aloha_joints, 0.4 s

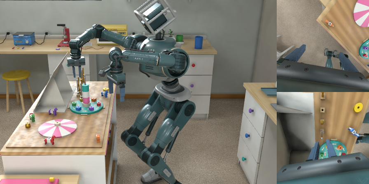R joints 117 51 -116 97 -74 83 -34, 479 -276 166, 0 0 -100, -97 26 0, 24. L joints 121 52 -110 82 108 -98 27, 500 344 255, 0 0 -100, 0 -100 0, 110. Torso joints 302. Base. Camera 1171 1700 887, -47 -80 -38, -86 51 0
[2.115, 0.915, -1.922, 1.429, 1.879, -1.706, 0.477, 1.00, 2.035, 0.889, -2.025, 1.687, -1.290, 1.457, -0.590, 0.22, 0.302, 0.000, 0.000, 0.000]

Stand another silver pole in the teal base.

[2.116, 0.915, -1.922, 1.429, 1.879, -1.706, 0.477, 1.00, 2.029, 0.905, -2.035, 1.693, -1.303, 1.445, -0.579, 0.22, 0.302, 0.000, 0.000, 0.000]
